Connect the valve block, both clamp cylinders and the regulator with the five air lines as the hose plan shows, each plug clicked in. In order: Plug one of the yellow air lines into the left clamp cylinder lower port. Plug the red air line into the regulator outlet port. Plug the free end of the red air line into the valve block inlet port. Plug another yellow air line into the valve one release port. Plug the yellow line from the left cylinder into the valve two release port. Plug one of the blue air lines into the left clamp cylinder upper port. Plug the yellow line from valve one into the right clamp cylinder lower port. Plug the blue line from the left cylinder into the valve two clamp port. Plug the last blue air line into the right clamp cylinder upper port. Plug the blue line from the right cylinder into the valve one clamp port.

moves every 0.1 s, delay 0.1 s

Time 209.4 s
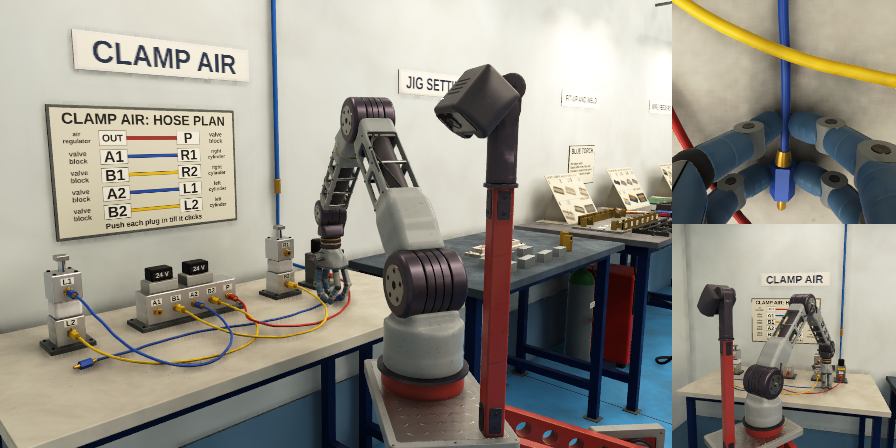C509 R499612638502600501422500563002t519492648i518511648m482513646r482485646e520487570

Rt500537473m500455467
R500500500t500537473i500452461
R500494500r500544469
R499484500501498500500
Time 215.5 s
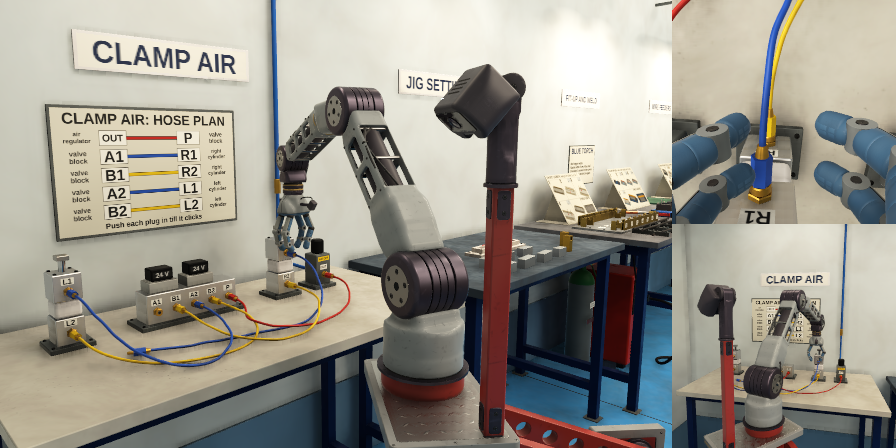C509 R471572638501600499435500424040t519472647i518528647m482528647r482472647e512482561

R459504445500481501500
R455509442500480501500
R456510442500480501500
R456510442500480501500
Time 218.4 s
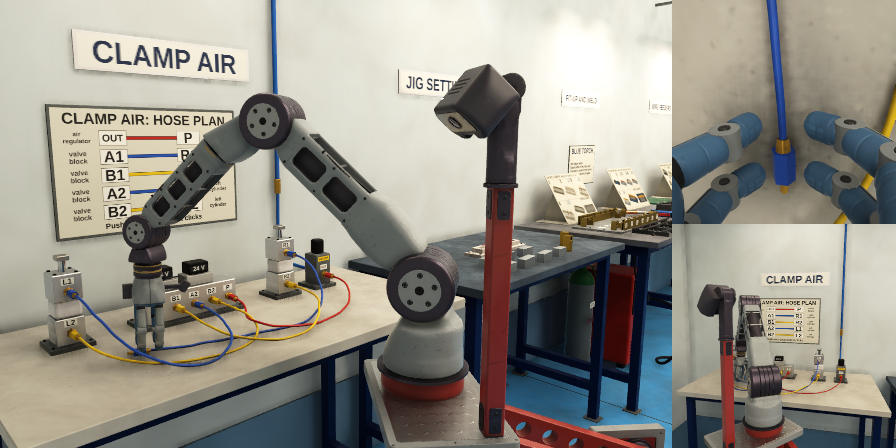C509 R397609543497600499540500409024t519480646i518520647m482520646r482480647e471489522

R500505500t500505500i500495500m500495500r500505500
R500502500t500505500i500495500m500495500r500505500
Rt500505500i500495500m500499500r500501500
Rt500505500i500494500m500501500
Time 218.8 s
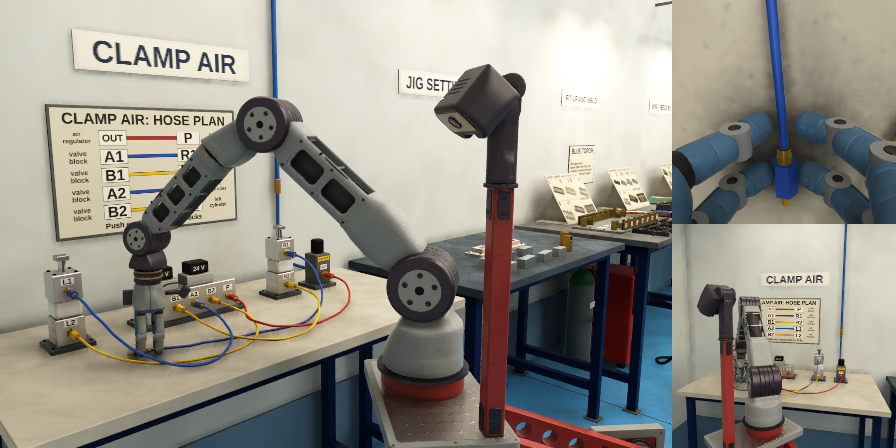C509 R397612543497600499540500409012t519486646i518514647m482516647r482484647e469490522

Rt500505500i500494500
Rt500505500i500494500
Rt500505500i500494500m500499500
R500501500t500506499i500493499
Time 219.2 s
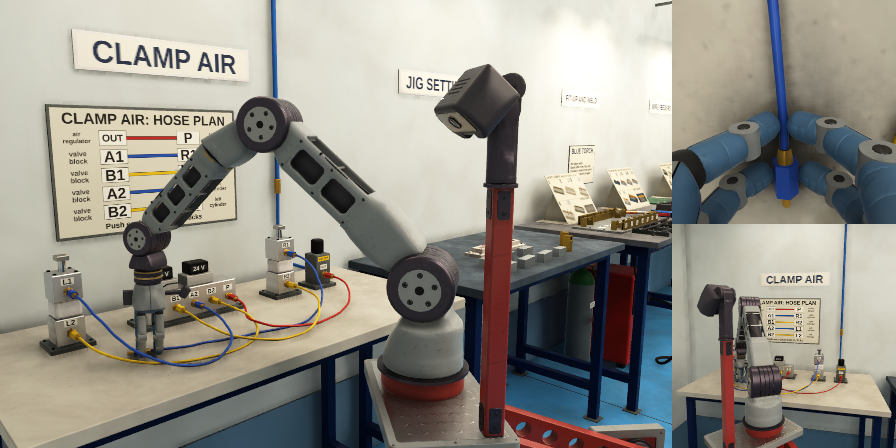C509 R397612543497600499540500409003t519490647i518510648m482517647r482484647e469490522

Rt500509496i500487494m500489496r500512496
Rt499523487i500468481m500470485r500531484
Rt499534477i500455465m500456471r500544470
Rt499536474i500451460m500453466r500546465
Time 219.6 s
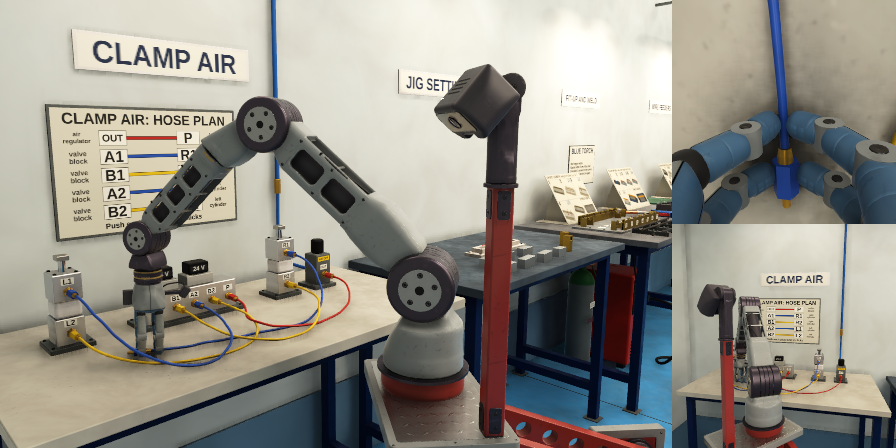C509 R397612543497600499540500409003t519491648i518509648m482515646r482487647e469490522

Rr500545466
Ri500452461m500454467
hold
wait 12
R500492500
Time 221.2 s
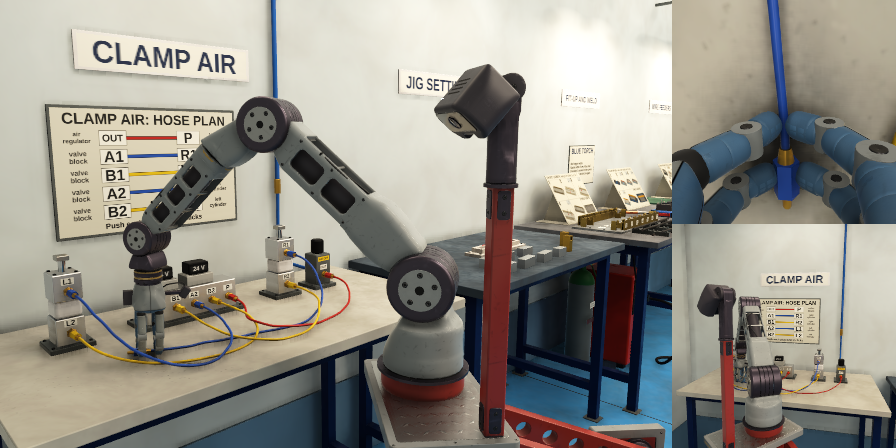C509 R397612543497600499540500409001t519491647i518509647m482514646r482488646e469490522

R500481501500502499500
R502466505501509499500
R504459511501517499500
R507465518500528499500
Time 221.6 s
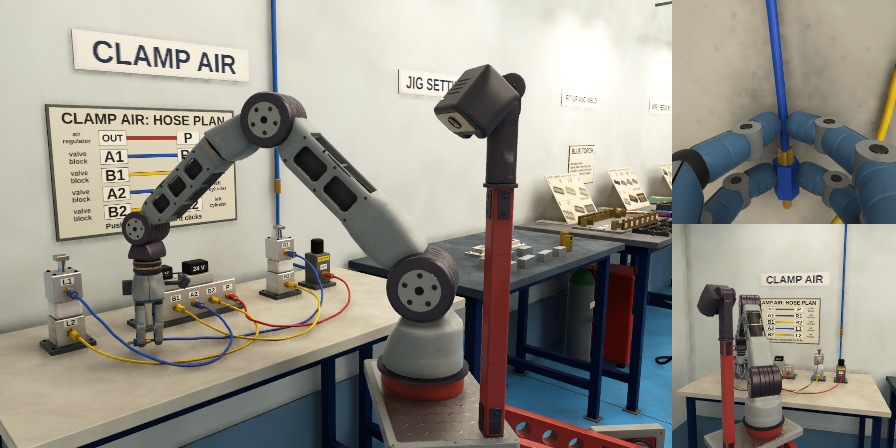C509 R398604544498600499535500406002t519491647i518509647m482514646r482488646e473487521

R509480524499537498500
R511491527500541498500
R511498527500541498500
R509502526499539498500
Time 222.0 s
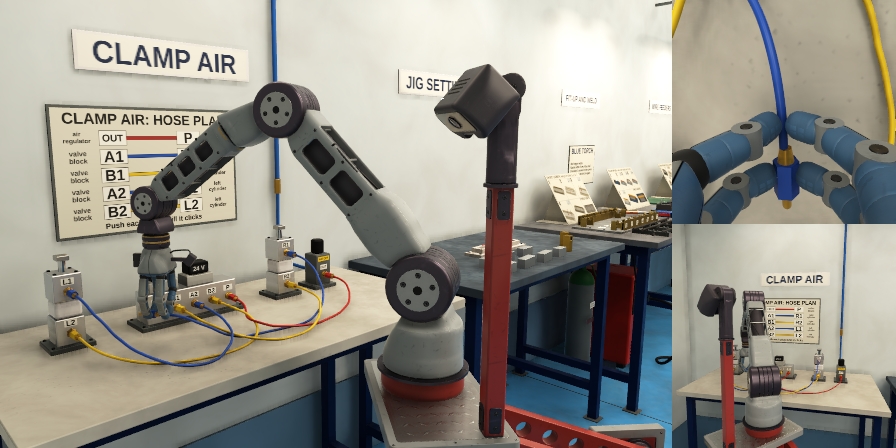C509 R402593553500600500485500401002t519491647i518509647m482514646r482488646e478483524

R506506526499536498500t500536475
R502512525500531499500
R499517524500524499500
R496518519500515500500
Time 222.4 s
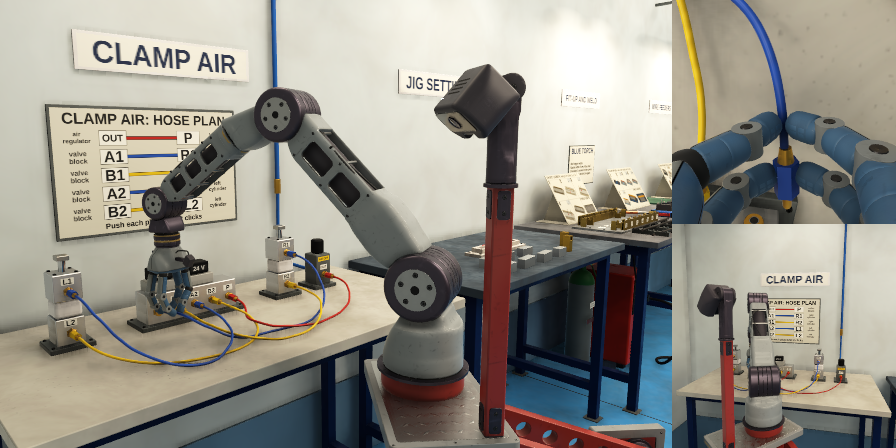C509 R404596564501600499436500423002t519492647i518509647m482514646r482488646e477486531

R494516512500506500500
R496510506
R499504502500500500500
hold
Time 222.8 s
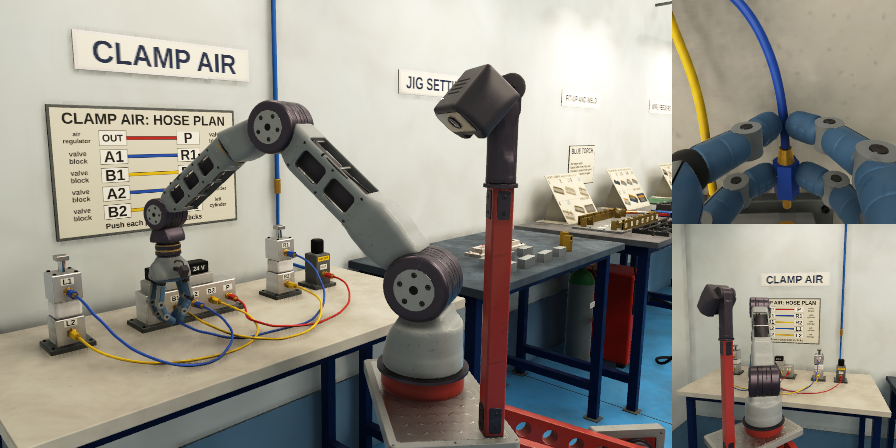C509 R403603570502600498426500433002t519492647i518509647m482514646r482488646e473491535

hold
hold
R496500504
R493499508499500499500
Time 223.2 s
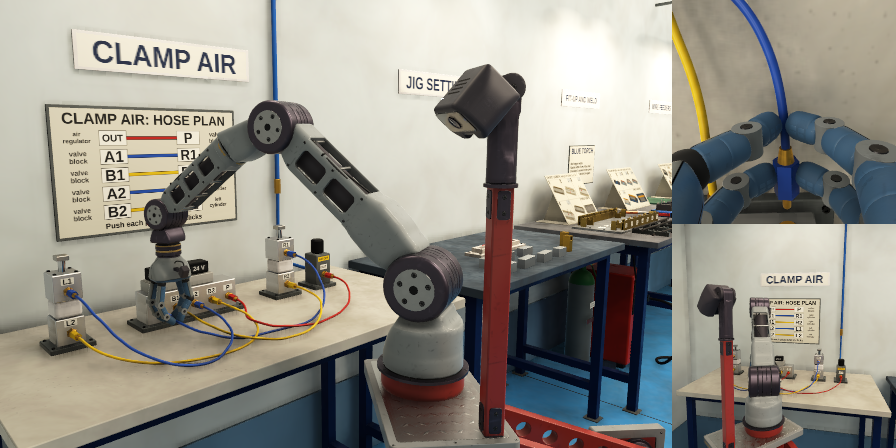C509 R402603570502600498426500433002t519492647i518509647m482514646r482488646e473491535

R493499509
R494500507
R494500505
R495500504
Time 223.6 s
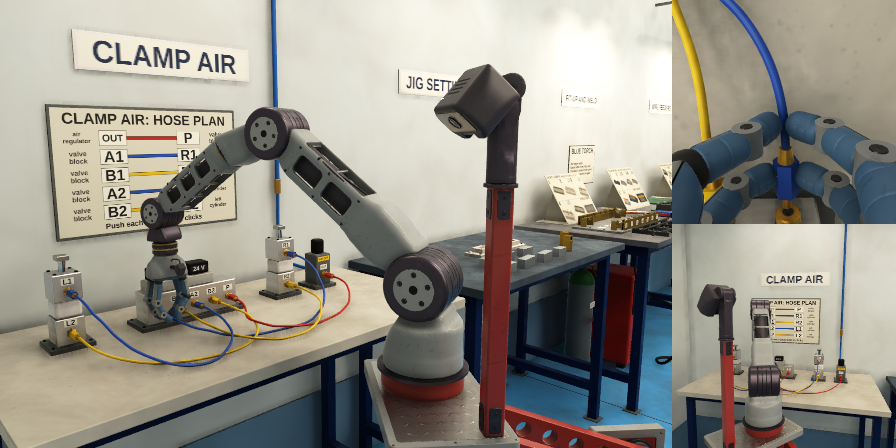C509 R399602574502600497426500433002t519491647i518509647m482514646r482488646e471494537

R496500504
R497500504
R496500505
R495500506
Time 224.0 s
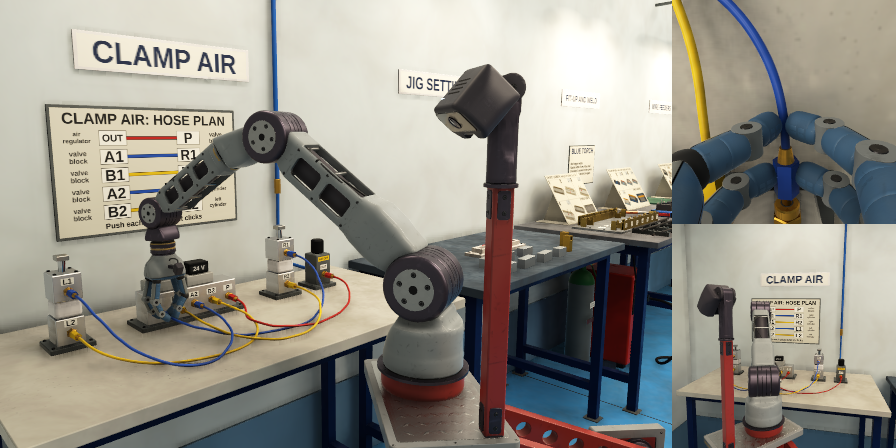C509 R398602575503600497426500433002t519491647i518509647m482514646r482488646e470496538

R494500506
R494499506
R493500507
R493500508
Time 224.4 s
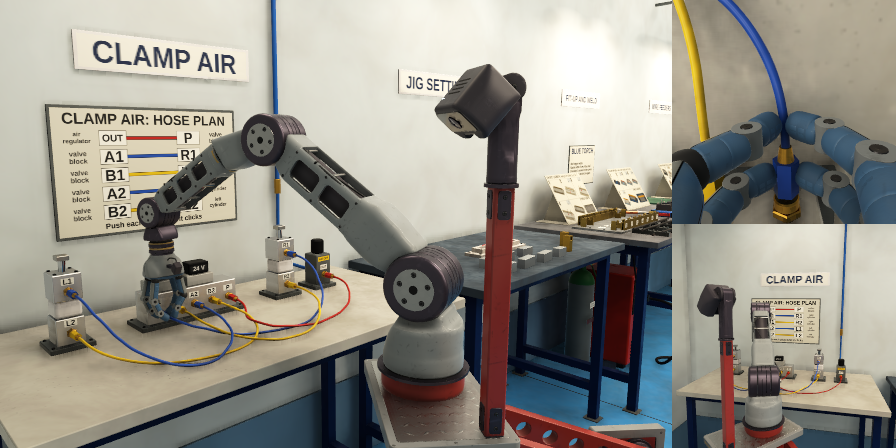C509 R397602576503600497426500433002t519491647i518509647m482514646r482488646e469497539

R494500506
hold
hold
R498499503
R500499501
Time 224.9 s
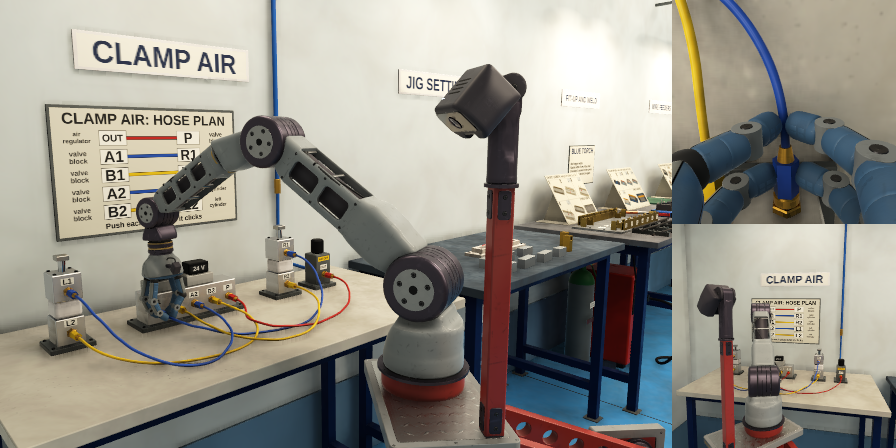C509 R396602577503600497426500433002t519491647i518509647m482514646r482488646e469498539

R501500499
R501500499
R501499499
hold
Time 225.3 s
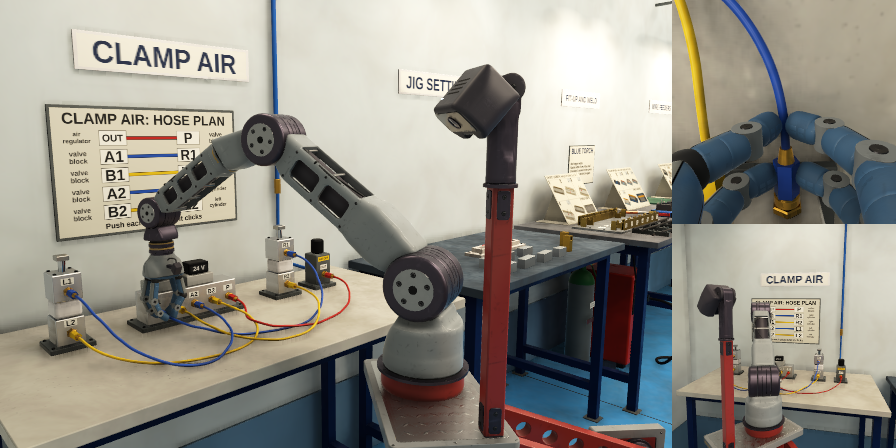C509 R397602577502600497426500433002t519491647i518509647m482515646r482488646e469497539

hold
R501500500t500535475m500455467r500544467
R500500500t500524484i500464475m500466479r500533479
Rt500501495i500493493m500491494r500507495
Rt500483499i500516499m500511500r500487500
Rt500481500i500520500m500514501r500484501
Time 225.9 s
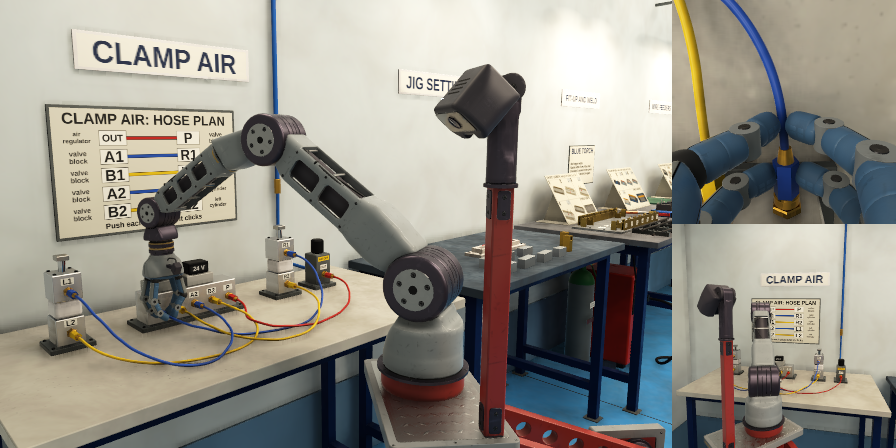C509 R397602577502600497426500433003t519490646i518509647m482515646r482487646e469497539

Rt500481501i500522501m500516501r500483501
Rt500493501i500510501m500508501r500491501
R500498500t500500501i500502500m500501500r500499500
R501491499t500499500i500502500m500502500r500498500
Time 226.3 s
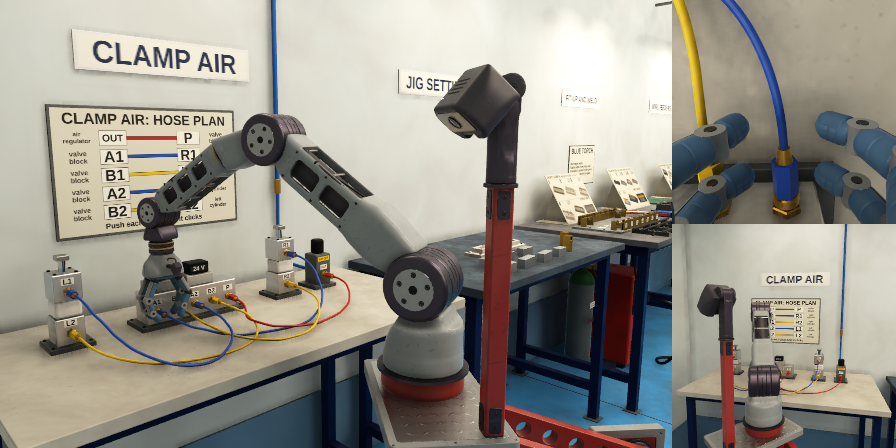C509 R397602577502600497426500433042t519470646i518529646m482529646r482471646e469497539

R503480498t500495500i500506500m500505500r500495500
R506467494t500491500i500509500m500509500r500491500
R509456490t500489500i500511500m500511500r500489500
R515449484500500501500t500489500i500511500m500512500r500489500
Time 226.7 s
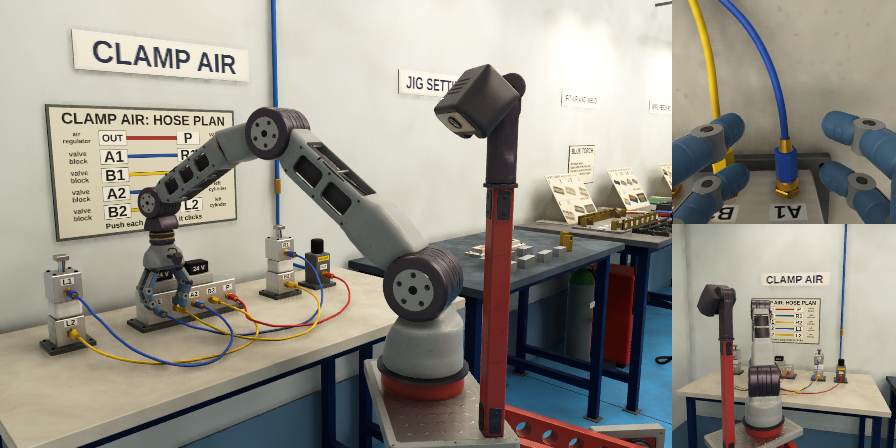C509 R398594575502600497426500433051t519466647i518533647m482533646r482467646e473493537

R520447478501500501500t500489500i500511500m500511500r500489500
R524448473t500493500
R526452471
R525456473500500500500
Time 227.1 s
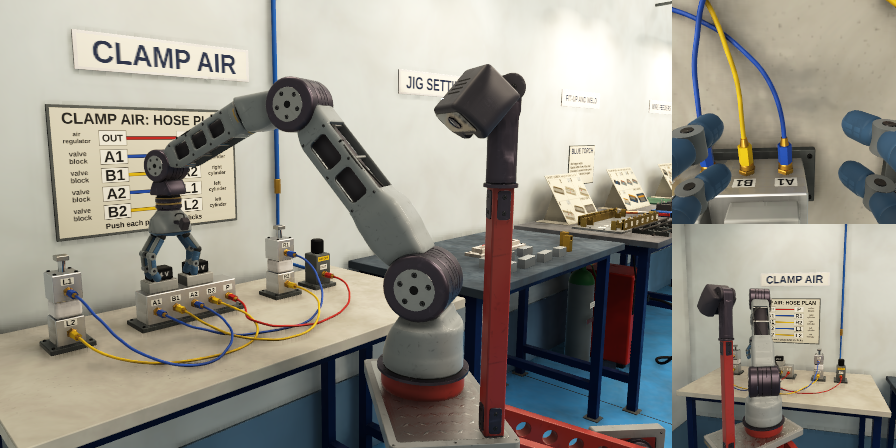C509 R406572566501600499426500433076t519453647i518546647m482546647r482454646e486478528

R523461475
R519468479500500500500
R515473483501500500500
R511480488
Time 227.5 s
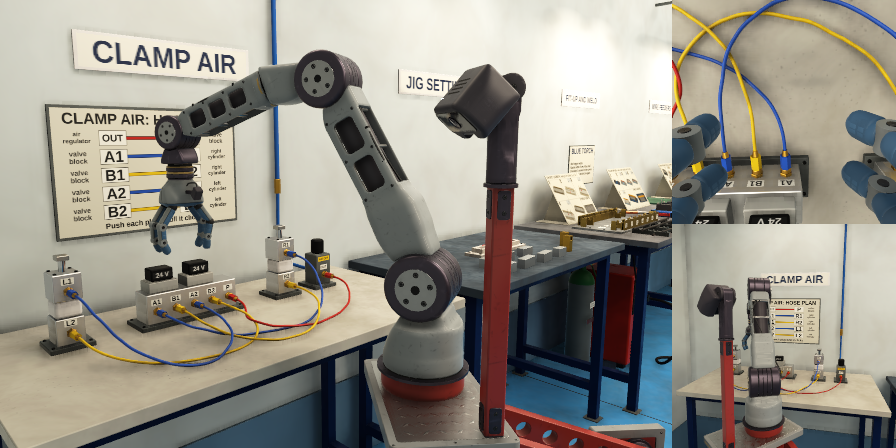C509 R416554556500600499426500433079t519453647i518547647m482547647r482453646e500469519

R508485491
R504493495
hold
hold
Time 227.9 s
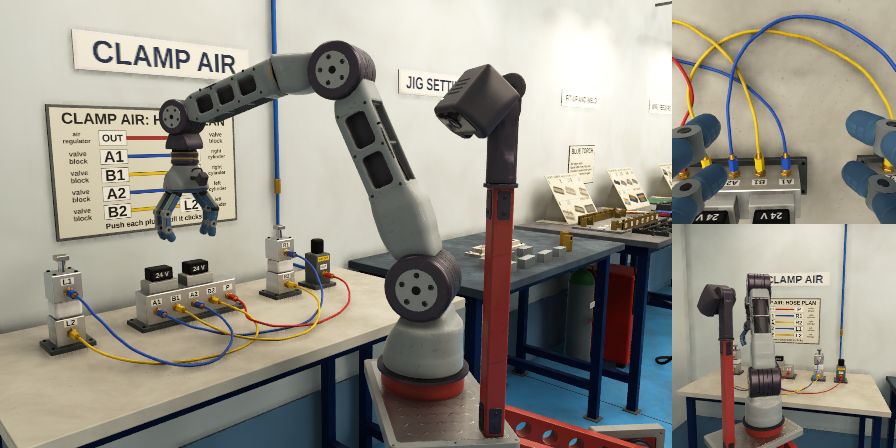C509 R420548551500600500426500433079t519453647i518547647m482547647r482453646e505466516

hold
hold
hold
hold
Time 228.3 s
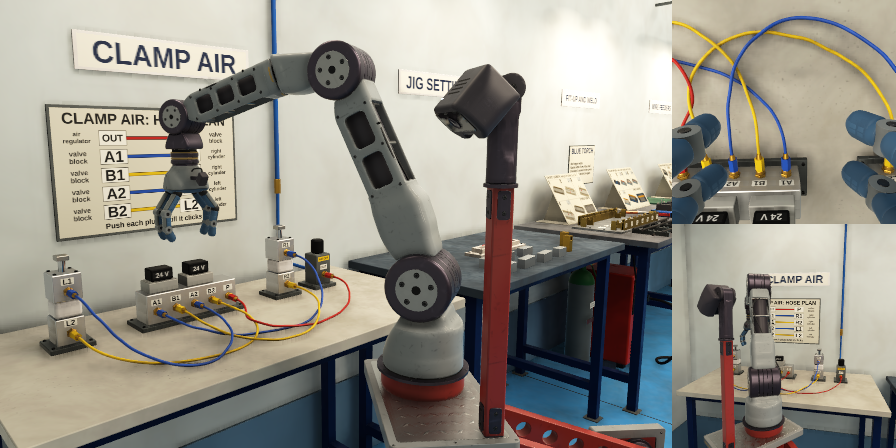C509 R420548551500600500426500433079t519453647i518547647m482547647r482453646e505466516

hold
hold
hold
hold
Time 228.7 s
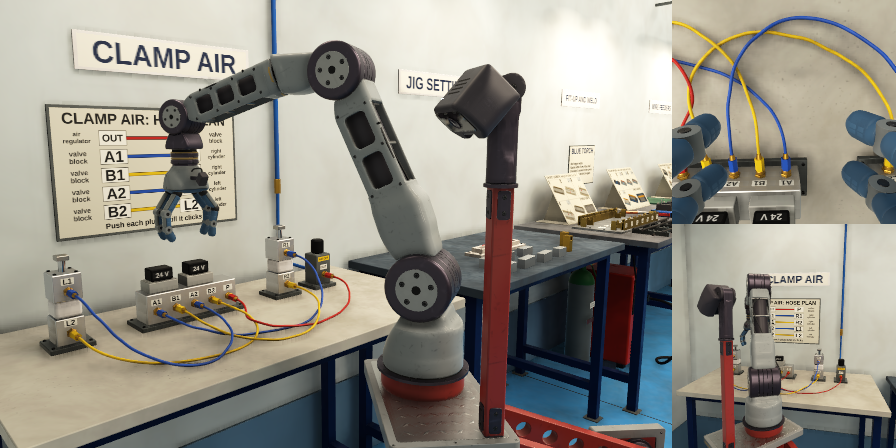C509 R420548551500600500426500433079t519453647i518547647m482547647r482453646e505466516

done
